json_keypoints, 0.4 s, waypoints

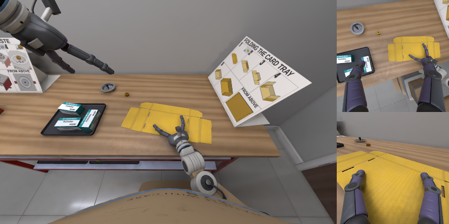R 424 -2 10, 90 37 -21, 38 -92 0, 126, tips 0 -74 146, 0 74 146. L 414 244 312, 38 -22 -90, -23 -96 13, 126, tips 0 75 146, 0 -74 147. Base. Head 0 52. Camera 95 1 510, 62 0 -79, 0 -100 0
{"right": {"points": [315.4, -46.3, 35.6, 396.0, 66.0, 10.6, 451.8, -69.0, 10.3], "thumb": [0.0, -74.1, 146.4], "index": [0.0, 74.4, 146.4]}, "left": {"points": [369.0, 270.3, 419.6, 397.0, 173.9, 321.3, 431.2, 314.5, 301.7], "thumb": [0.0, 74.6, 146.0], "index": [0.0, -74.1, 146.5]}, "base": [0.0, 0.0, 0.000], "head": [-0.001, 0.901]}

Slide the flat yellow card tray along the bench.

{"right": {"points": [294.1, -60.6, 31.4, 362.3, 59.3, 4.8, 431.9, -69.1, 5.7], "thumb": [0.0, -74.6, 146.1], "index": [0.0, 73.8, 147.3]}, "left": {"points": [368.8, 270.2, 419.8, 396.7, 173.8, 321.5, 430.9, 314.4, 301.8]}}
